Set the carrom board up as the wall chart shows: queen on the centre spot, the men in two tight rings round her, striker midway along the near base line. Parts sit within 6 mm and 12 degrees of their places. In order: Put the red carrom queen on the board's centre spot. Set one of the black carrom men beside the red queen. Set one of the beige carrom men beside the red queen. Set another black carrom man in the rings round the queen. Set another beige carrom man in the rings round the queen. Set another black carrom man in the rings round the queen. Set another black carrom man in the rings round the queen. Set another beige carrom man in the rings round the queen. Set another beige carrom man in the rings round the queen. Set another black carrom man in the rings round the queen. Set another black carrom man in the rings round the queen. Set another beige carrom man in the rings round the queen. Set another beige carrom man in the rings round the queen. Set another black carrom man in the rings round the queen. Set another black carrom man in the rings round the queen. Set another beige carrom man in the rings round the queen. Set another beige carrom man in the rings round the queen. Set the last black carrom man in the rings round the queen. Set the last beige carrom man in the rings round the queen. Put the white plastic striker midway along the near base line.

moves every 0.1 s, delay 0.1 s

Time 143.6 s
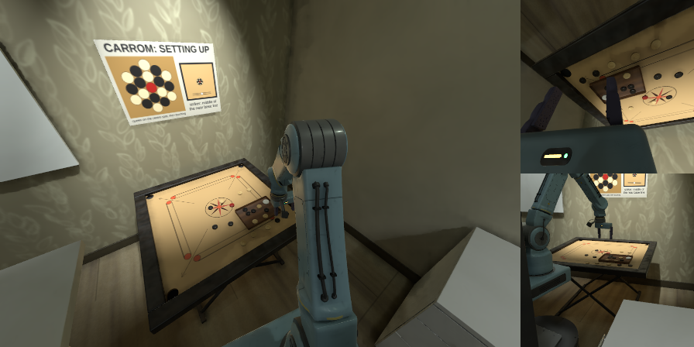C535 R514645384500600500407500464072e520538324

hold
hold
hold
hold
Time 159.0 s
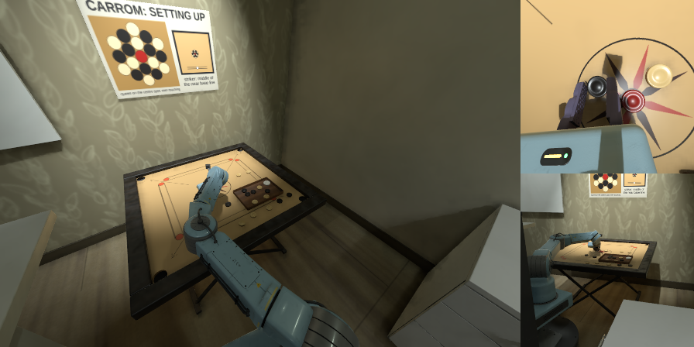C535 R422658447454572552574500567030e449619339

hold
R500500501
R500495504
R500490509
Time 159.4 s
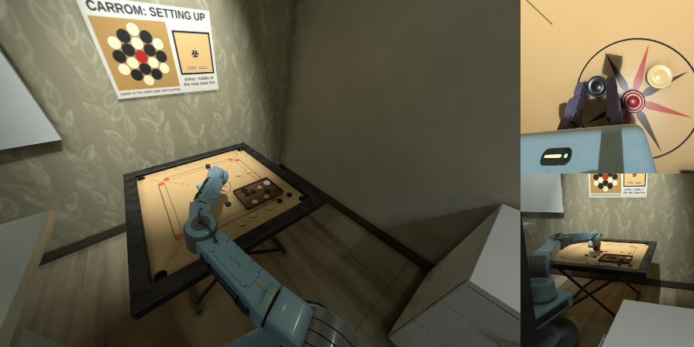C535 R422658447454572552574500567030e450619339

R501489518
R500492525
R501496518
R500499506
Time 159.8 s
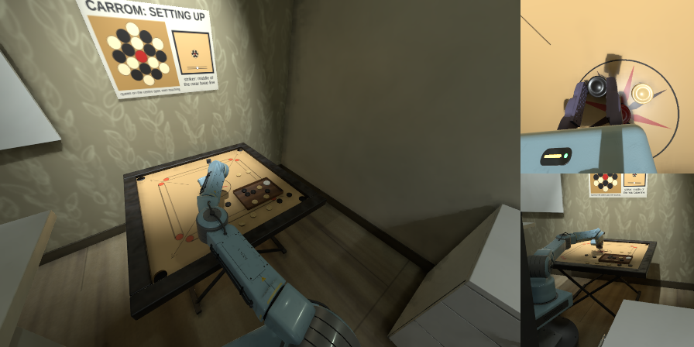C535 R422654455454572552574500567030e458618348

hold
hold
R500504500
R501507500
R501510500
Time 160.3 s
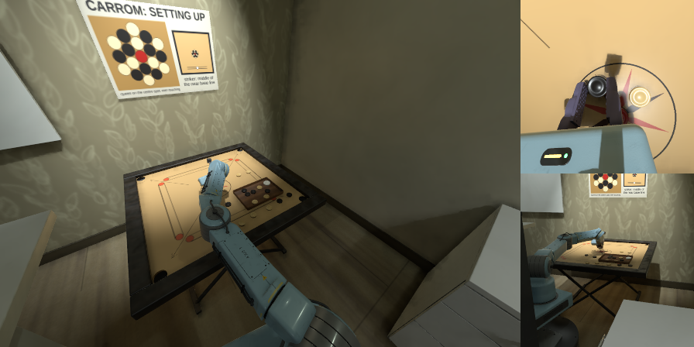C535 R422655455454572552574500567030e459619348

R500509500
hold
R500502500500500500515
R500501500500500500507
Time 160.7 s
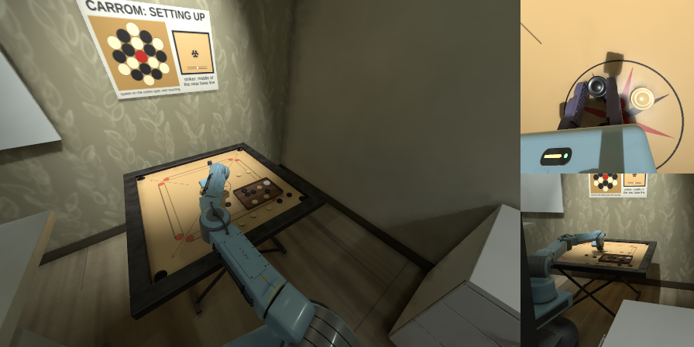C535 R422658455454572552574500567030e458620348

hold
hold
R500499501
R502494501
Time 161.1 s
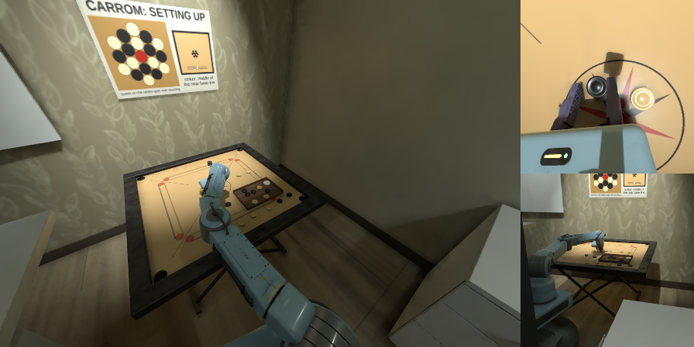C535 R422658455454572552574500567037e459621348

R505489502501501501500
R512487504502503502500
R520490507503505502500e497497498
R528493509504507503500e496501497
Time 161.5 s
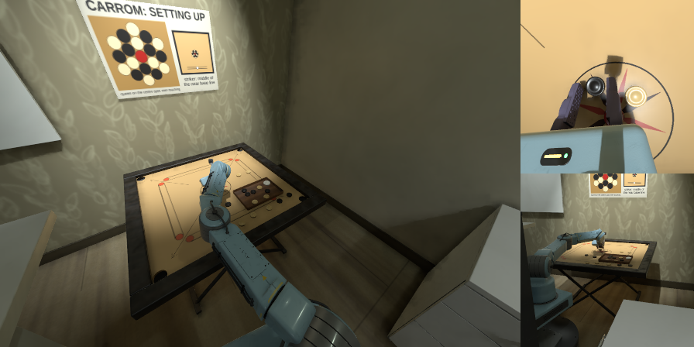C535 R426654457454570554576500565037e458618348

R530498510505507504500
R524502508504506503500
R515504505502504501500
R506503502
